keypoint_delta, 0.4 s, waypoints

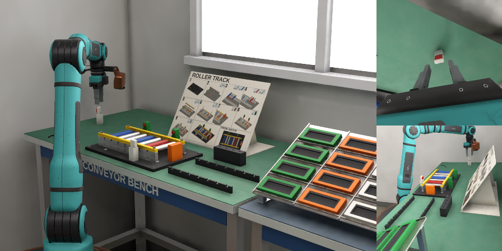R -415 579 2678, 0 100 0, 18 0 98, 43. Base. Camera 1508, 0 25 97, 100 1 0

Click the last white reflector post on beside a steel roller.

R499561501
